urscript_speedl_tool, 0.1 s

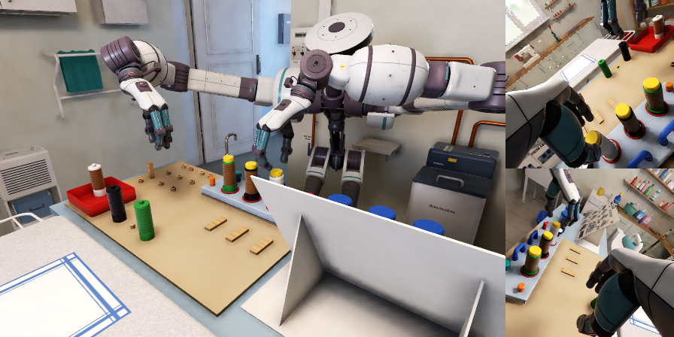R -273 256 842, 0 100 0, 63 0 -77, 54, tips 22 21 153, 30 95 155, 5 95 154. L 52 299 778, -1 100 -1, 80 2 60, 45, tips 21 -25 153, 30 -90 154, 5 -91 154. Base. Camera 479, -1 38 92, 100 2 0

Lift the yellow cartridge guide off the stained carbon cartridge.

speedl(in_tool([0.000, 0.000, 0.000, 0.00, 0.00, 0.00]), a=5) # right
rq_move(140) # right
set_thumb([0.000, 0.000, 0.000]) # right
set_index([0.000, 0.000, 0.000]) # right
set_middle([0.000, 0.000, 0.000]) # right
speedl(in_tool([0.098, -0.031, -0.007, 0.00, 0.00, 0.00]), a=5) # left
rq_move(157) # left
set_thumb([0.000, 0.000, 0.000]) # left
set_index([0.000, 0.000, 0.000]) # left
set_middle([0.000, 0.000, 0.000]) # left
set_base([0.000, 0.000, 0.00])
